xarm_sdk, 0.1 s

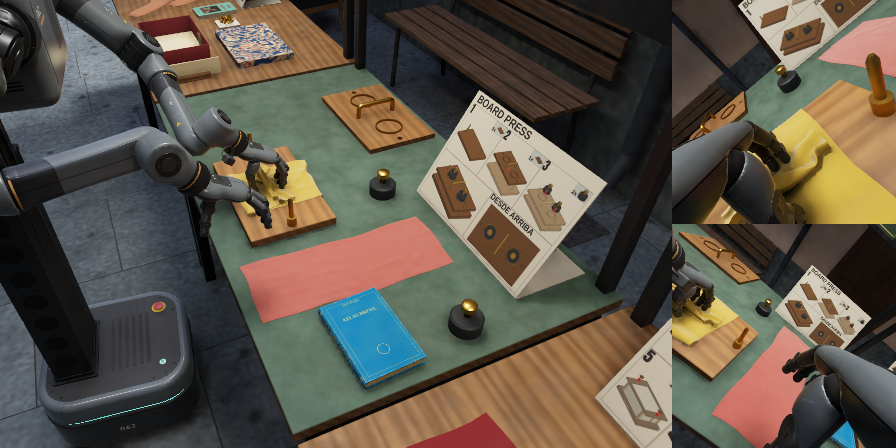R 419 -419 183, 0 -1 -100, 99 14 0, 96, tips 16 -12 122, 29 106 123, 6 107 125, -18 107 121. L 535 -124 42, 2 0 -100, -99 -13 -2, 51, tips 16 -13 124, 27 -81 125, 6 -82 124, -16 -81 121. Base. Camera 377 -1291 899, 21 73 -65, 96 -29 -1
right.set_servo_cartesian([419.4, -419.3, 183.4, 179.9, 0.4, 98.2])
right.set_gripper_position(850)
right.move_thumb(16.4, -12.5, 121.9)
right.move_index(29.1, 105.9, 123.1)
right.move_middle(5.6, 106.9, 124.5)
right.move_ring(-18.0, 107.1, 121.4)
left.set_servo_cartesian([535.4, -124.5, 41.5, -178.8, -0.2, -82.8])
left.set_gripper_position(454)
left.move_thumb(16.5, -13.4, 123.7)
left.move_index(26.7, -81.0, 124.6)
left.move_middle(5.6, -81.5, 124.4)
left.move_ring(-15.7, -81.2, 121.2)
base.move(0.0, 0.0, 0.0)

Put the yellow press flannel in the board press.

right.set_servo_cartesian([420.0, -419.5, 183.1, 179.9, 0.4, 98.2])
right.move_thumb(16.6, -12.5, 121.3)
right.move_index(29.4, 105.9, 123.0)
right.move_middle(5.6, 106.8, 124.3)
right.move_ring(-17.8, 106.3, 121.4)
left.set_servo_cartesian([539.0, -123.5, 37.4, -178.6, 0.0, -82.8])
left.set_gripper_position(549)
left.move_thumb(17.5, -5.4, 123.7)
left.move_index(26.7, -85.0, 124.6)
left.move_middle(5.6, -85.5, 124.4)
left.move_ring(-15.7, -85.2, 121.2)
base.move(0.1, 0.0, 0.0)
